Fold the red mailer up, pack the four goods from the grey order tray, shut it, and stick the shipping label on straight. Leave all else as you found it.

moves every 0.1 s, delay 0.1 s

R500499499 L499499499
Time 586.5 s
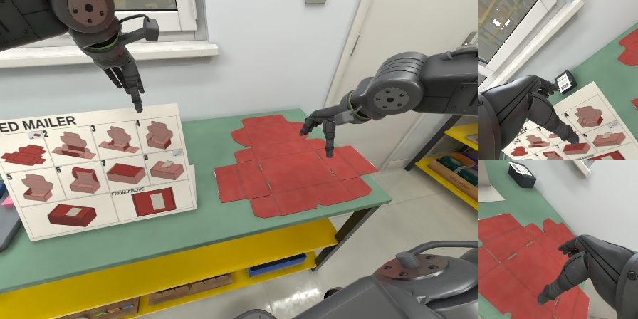C543 R549570341500600500463500593080t513490603i518589604m503589605r489590602l476588586e609512266 L444543346500600500538500407081t513510603i518411604m503410605r489410602l476412586e408513264 E478543

R500497499 L500497499
R499490499e500491501 L500491498e500492501
R499482498e500482501 L500482498e500483500
R499473498e500475501 L499473498e500475500
R500467498e500473500 L499467498e502472500
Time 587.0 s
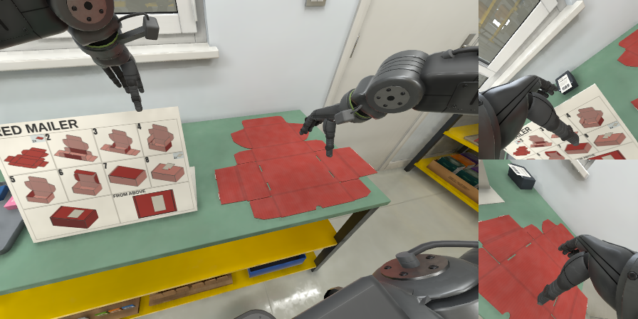C544 R549570341500600500463500593080t513490603i518589604m503589605r489590602l476588586e609513266 L444543346500600500537500407081t513510603i518411604m503410605r489410602l476412586e408514263 E478543

R500468499e500473500 L499468499e502473501
R500471499e500474501 L500471499e501474501
R500473499e500474501 L500473499e500474501
R499473499e500473501 L499473499e500474500
R499474498e500473501 L499474498e500474500
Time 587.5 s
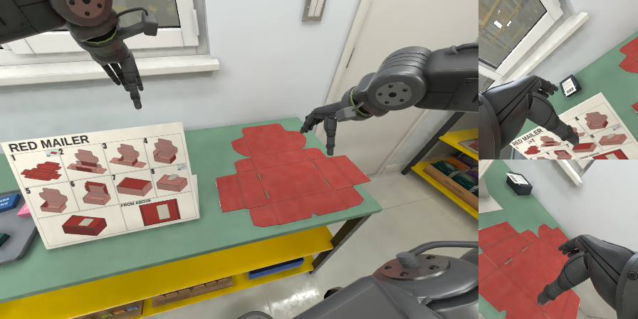C544 R549569341500600500463500593080t513490603i518589604m503589605r489590602l476588586e609513266 L444541346500600500537500407081t513510603i518411604m503410605r489410602l476412586e408513264 E478543

R499480498e499474503 L499480498e498476500
R500488498
hold
hold
hold
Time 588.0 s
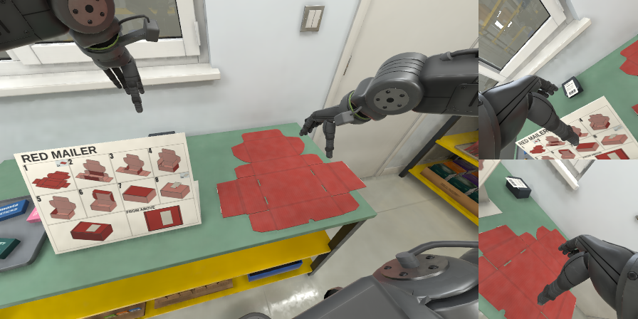C543 R549570341500600500463500593080t513490603i518589604m503589605r489590602l476588586e609512266 L444543346500600500538500407081t513510603i518411604m503410605r489410602l476412586e408513264 E478543

hold
hold
B500498500
R499499499 B499492498
B498484496
B497475495
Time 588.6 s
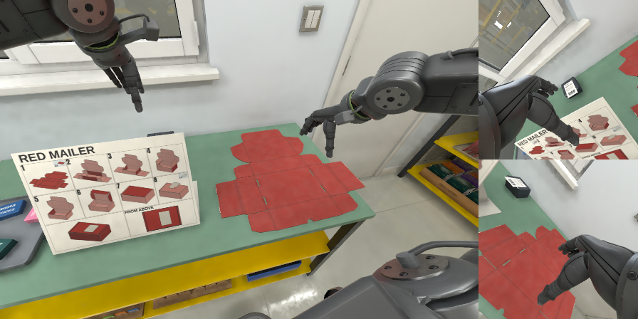C543 R549570341500600500463500593080t513490603i518589604m503589605r489590602l476588586e609512266 L444543346500600500537500407081t513510603i518411604m503410605r489410602l476412586e408513263 E478543

B495468494
B494461492
B494454490
B493449489
B492445488
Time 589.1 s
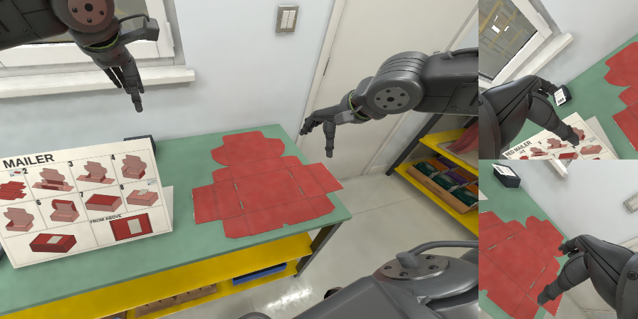C543 R549570341500600500463500593080t513490603i518589604m503589605r489590602l476588586e606512266 L444543346500600500537500407081t513510603i518411604m503410605r489410602l476412586e406513263 E478543

B492441487
B492438487
B491436487
B491436487
B491437487
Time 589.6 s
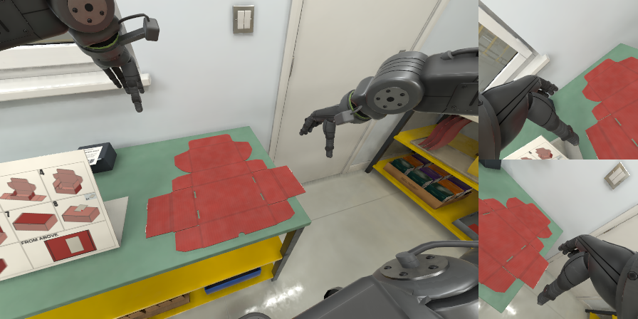C544 R549570341500600500463500593080t513490603i518589604m503589605r489590602l476588586e605512265 L444543346500600500537500407081t513510603i518411604m503410605r489410602l476412586e404513262 E478543

B491438487
B492441487
B493445488
B493450489
B493455491
